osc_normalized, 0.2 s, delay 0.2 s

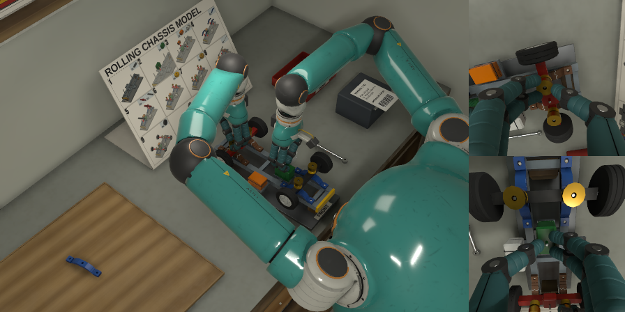R 390 -52 110, 0 1 -100, -8 100 1, 5, tips 0 -12 145, 12 11 147, -12 10 147. L 530 -13 118, 1 0 -100, 98 -21 1, 11, tips 0 14 144, 12 -15 146, -12 -13 146. Base. Camera -257 808 1315, 46 -49 -74, -73 -68 -1

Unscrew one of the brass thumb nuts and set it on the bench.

[0.000, 0.000, 0.000, 0.000, 0.000, 0.000, 0.86, 0.000, 0.000, 0.000, 0.000, 0.000, 0.000, 0.000, 0.000, 0.000, 0.003, 0.006, 0.001, 0.014, 0.001, 0.465, 1.00, 0.000, 0.000, 0.000, 0.000, 0.000, 0.000, 0.000, 0.000, 0.000, 0.000, 0.000, 0.000]
